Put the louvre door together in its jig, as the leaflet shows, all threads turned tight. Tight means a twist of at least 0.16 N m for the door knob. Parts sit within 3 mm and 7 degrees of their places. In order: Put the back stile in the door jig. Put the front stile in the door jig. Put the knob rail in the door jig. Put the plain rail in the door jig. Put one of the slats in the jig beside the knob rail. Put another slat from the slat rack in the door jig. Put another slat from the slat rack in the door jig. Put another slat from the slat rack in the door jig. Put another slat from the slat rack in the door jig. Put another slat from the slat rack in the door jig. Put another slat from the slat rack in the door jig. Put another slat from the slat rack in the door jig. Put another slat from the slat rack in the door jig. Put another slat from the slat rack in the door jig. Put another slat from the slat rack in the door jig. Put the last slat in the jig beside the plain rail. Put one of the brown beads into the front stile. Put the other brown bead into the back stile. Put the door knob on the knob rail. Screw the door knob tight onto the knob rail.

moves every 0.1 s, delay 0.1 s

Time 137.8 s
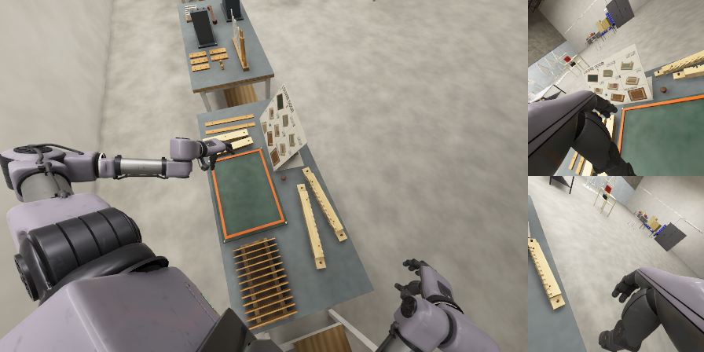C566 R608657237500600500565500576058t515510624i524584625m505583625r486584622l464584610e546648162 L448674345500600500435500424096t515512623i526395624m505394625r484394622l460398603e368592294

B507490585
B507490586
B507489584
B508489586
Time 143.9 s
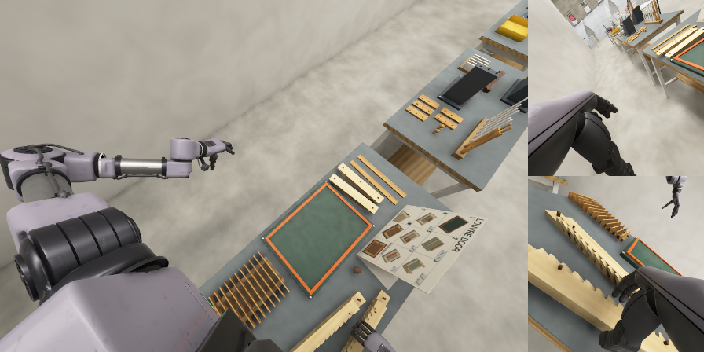C567 R599738165500600500429500570058t515510624i524584625m505583625r486584622l464584610e559638140 L450676343500600500433500426096t515512623i526395624m505394625r484394622l460398603e366594292

hold
R500500500t500502500i500498500m500498500r500498500l500499500
Rt500505500i500495500m500495500r500495500l501496500
Rt500508500i499492500m500492500r501492500l502493500
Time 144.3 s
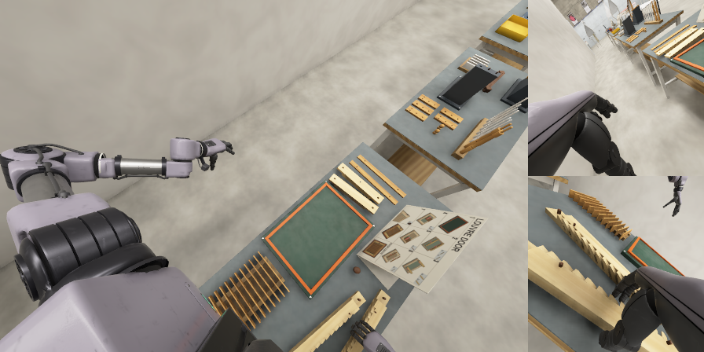C567 R599738165500600500429500570057t515511625i524583625m505582625r486583622l464583610e559638141 L450676343500600500433500426096t515512623i526395624m505394625r484394622l460398603e366594292

Rt500510500i499490500m500490500r501490500l502491500
Rt500501500i500499500m500499500r501494500
Rt501510498i500495499m500498499r500495500l501495500
Rt502528492i499487497m500494498r500496499
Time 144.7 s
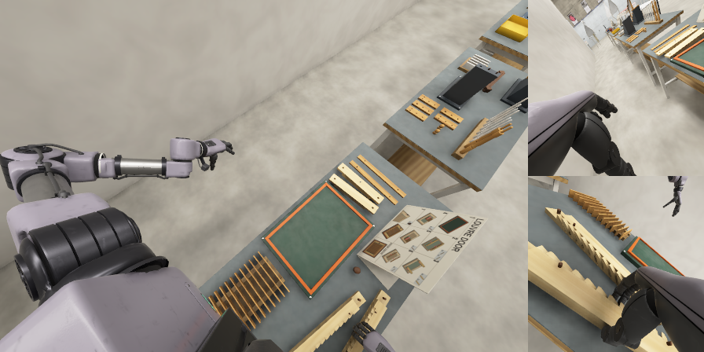C567 R599738165500600500429500570044t515517625i523576626m505576626r487575622l466574610e559638141 L450676343500600500433500426096t515512623i526395624m505394625r484394622l460398603e366594292

Rt504543484i498477494m500488497r501493498l500499500
R500498500t504543483i498477494m500488497r501492498
R501488500t505544482i498474493m500485496l500499500
R501475499i498473492l501496500
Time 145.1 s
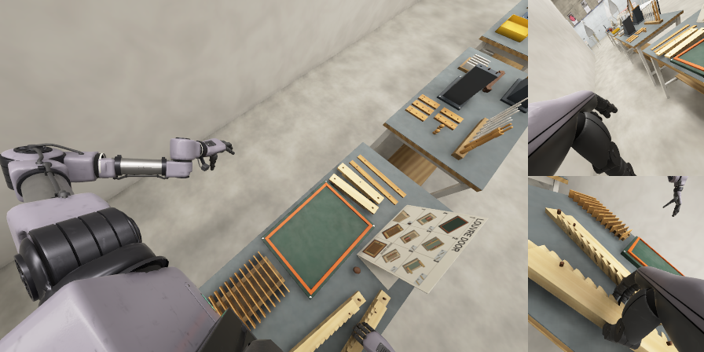C567 R599738165500600500429500570039t515521624i523575625m505575625r487574622l467572610e559638140 L450676343500600500433500426096t515512623i526395624m505394625r484394622l460398603e366594292

R501464499
R500460500t504541483i498476493m500486496r500494499
R500463501t504538486i498478494m500488496
R500471500t504534488i498480495m500489497r500495499
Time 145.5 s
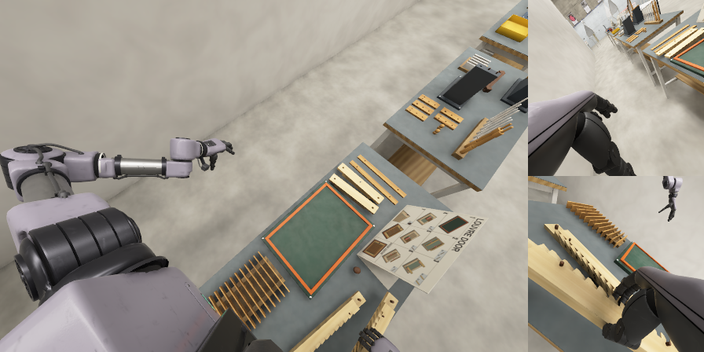C567 R599723165500600499429501570038t515521624i523574625m505574625r487574621l467568610e558630126 L450676343500600500433500426096t515512623i526395624m505394625r484394622l460398603e366594292

R500484500t503532490i499481496m500490497
Rt503530491i499483496r500496499
Rt503529491m500491497
Rt502527492i499484496
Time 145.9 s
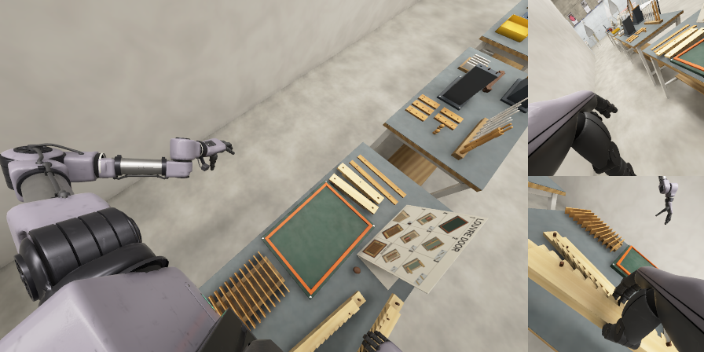C567 R599717165500600500429500570039t515520624i523574625m505574626r487574621l467568610e560624120 L450676343500600500433500426096t515512623i526395624m505394625r484394622l460398603e366594292

hold
Rt502529491i499483496
Rt503531490i499482496m500490497 B500500503
R500499500t503533490 B501499511
Rt503533489i499481495m500489497 B501499517
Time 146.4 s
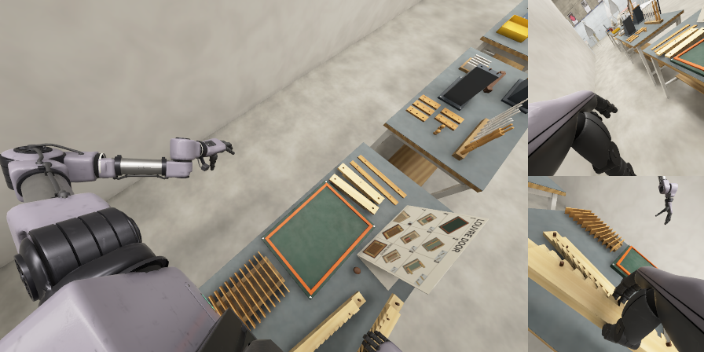C567 R599717165500600500429500570039t515520624i523574625m505574625r487573621l467568610e560624120 L450676343500600500433500426096t515512623i526395624m505394625r484394622l460398603e366594292

B501499514
hold
hold
hold
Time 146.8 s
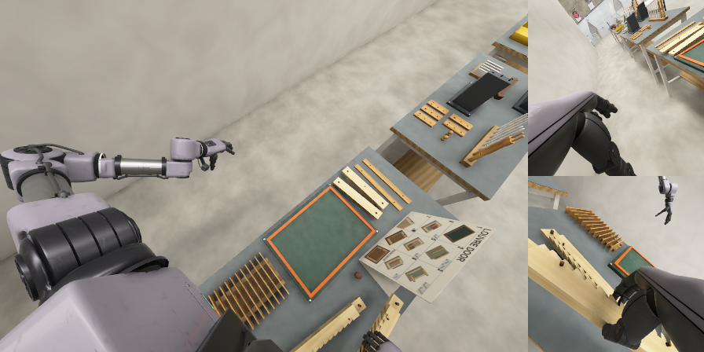C567 R599717165500600500429500570039t515520624i523574625m505574626r487574621l467568610e560624120 L450676343500600500433500426096t515512623i526395624m505394625r484394622l460398603e366594292

hold
hold
R490499508
R479499518500501500500
R467499528
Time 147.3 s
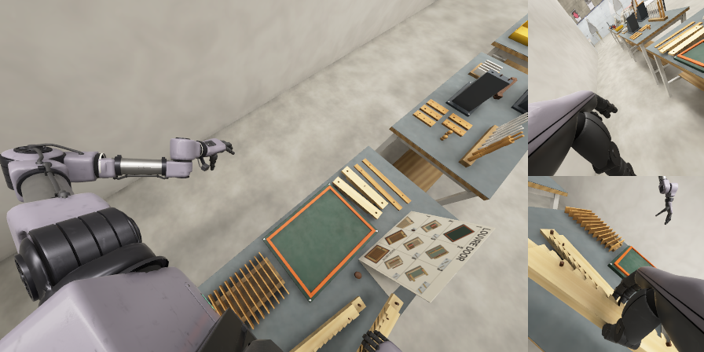C567 R598717166500600500429500570039t515520624i523574625m505574626r487573621l467568610e559624120 L450676343500600500433500426096t515512623i526395624m505394625r484394622l460398603e366594292

R462499534501502500500t503532490r500496500
R459499536
R458499538501502500500
R462499540
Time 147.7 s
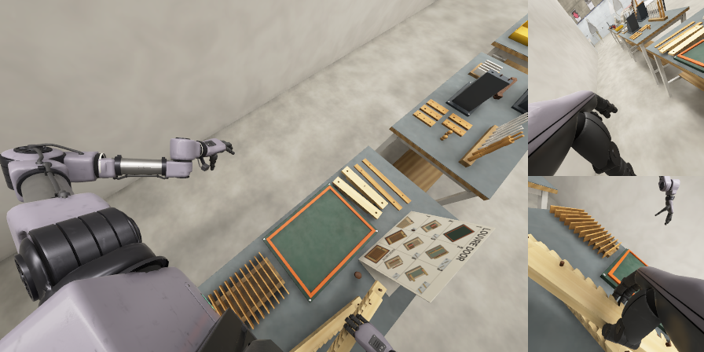C567 R582717180500600500430500572039t515520624i523574625m505574626r487574622l467568610e549629118 L450676343500600500433500426096t515512623i526395624m505394625r484394622l460398603e366594292

R467499544501502500500
R478499549501503499500
R489499553
R503499553500502500500
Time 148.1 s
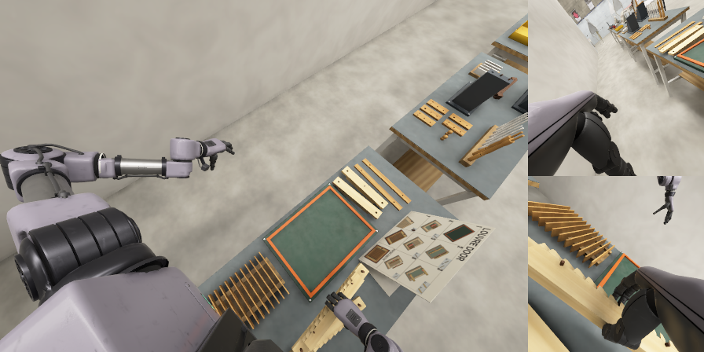C567 R568718199501600501433500574039t515520624i523574625m505574626r487573622l467568610e533642129 L450676343500600500433500426096t515512623i526395624m505394625r484394622l460398603e366594292

R516499552500503500500
R525498550
R530498546501502500500
R533499546
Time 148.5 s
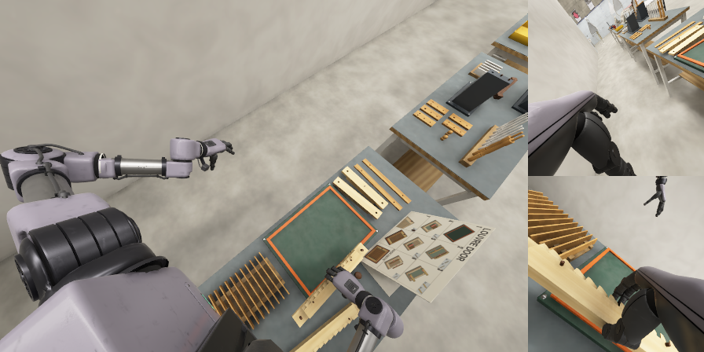C567 R573718221501600501435500576039t515520624i523574625m505574626r487573622l467568610e532652153 L450676343500600500433500426096t515512623i526395624m505394625r484394622l460398603e366594292

R532500543500502499500
R529508540t502531490i499482496r500495499
R523517531
R513522517
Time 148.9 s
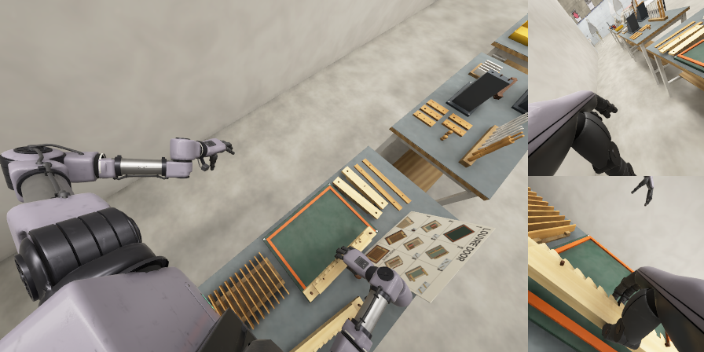C567 R587719240501600501437499578039t515520624i523574625m505574626r487573622l467568610e542652176 L450676343500600500433500426096t515512623i526395624m505394625r484394622l460398603e366595292

R505522506501501499500
R501515500
R500504499
hold
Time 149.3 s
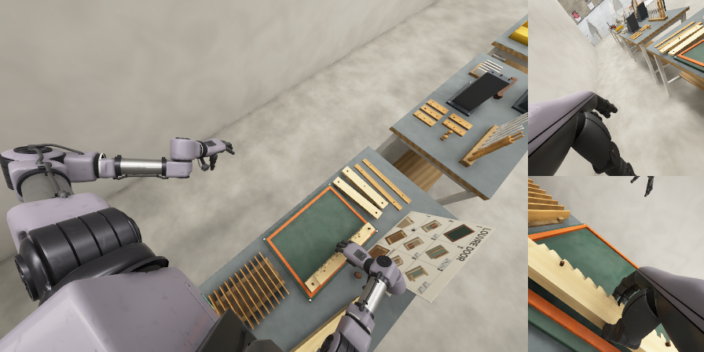C567 R590728245501600502438499578039t515520624i523574625m505574626r487573622l467568610e547650184 L450676343500600500433500426096t515512623i526395624m505394625r484394622l460398603e366594292

hold
R499499499500499498500
R499500499501499497500
R499505499
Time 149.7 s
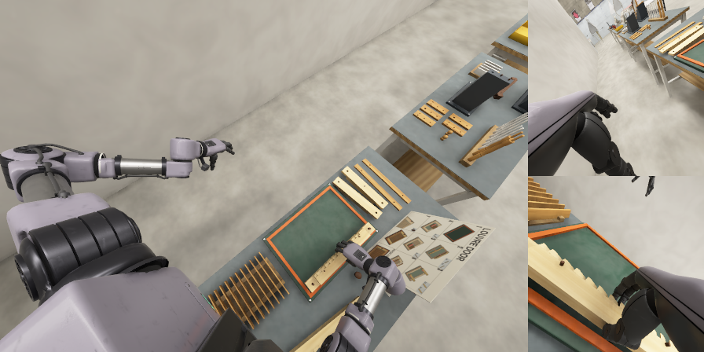C567 R590728245502600502438500578039t515520624i523574625m505574626r487573622l467568610e546650184 L450676343500600500433500426096t515512623i526395624m505394625r484394622l460398603e366594292

R500508499
R500508500
R500506500
R499503499
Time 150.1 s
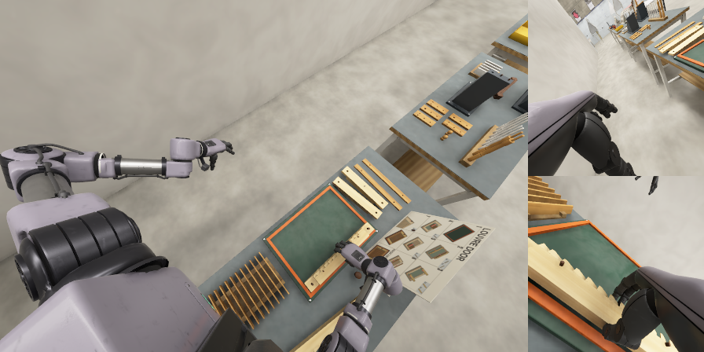C567 R590731245504600503437500578039t515520624i523574625m505574626r487573622l467568610e546650184 L450676343500600500433500426096t515512623i526395624m505394625r484394622l460398603e366594292

R499500499
R498499498
R498499498
R499501498
